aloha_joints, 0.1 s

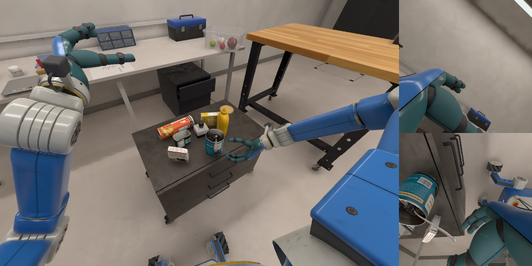R joints 76 86 -123 103 10 36 -105, 489 -279 182, 53 85 -4, -33 16 -93, 56, tips 15 11 124, 21 82 125, 4 82 126. L joints 39 23 -16 139 -3 -69 106, 546 53 605, 65 -76 1, -71 -61 -35, 96, tips 15 12 123, 21 -106 124, 4 -106 125. Torso joints 436. Base. Head -17 46. Camera 129 -26 706, 67 -21 -72, -30 -95 0
[0.679, 0.399, -0.272, 2.419, -0.055, -1.213, 1.853, 1.00, 0.015, 0.012, 0.123, 0.021, -0.106, 0.124, 0.004, -0.106, 0.125, 1.330, 1.508, -2.147, 1.792, 0.171, 0.635, -1.837, 0.59, 0.015, 0.011, 0.124, 0.021, 0.082, 0.125, 0.004, 0.082, 0.126, 0.436, 0.000, 0.000, 0.000, -0.303, 0.797]

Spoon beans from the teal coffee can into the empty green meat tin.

[0.679, 0.399, -0.272, 2.420, -0.054, -1.214, 1.853, 1.00, 0.015, 0.012, 0.123, 0.021, -0.106, 0.124, 0.004, -0.106, 0.125, 1.267, 1.437, -2.106, 1.739, 0.199, 0.619, -1.874, 0.58, 0.015, 0.011, 0.124, 0.021, 0.082, 0.125, 0.004, 0.082, 0.125, 0.436, 0.000, 0.000, 0.000, -0.303, 0.797]
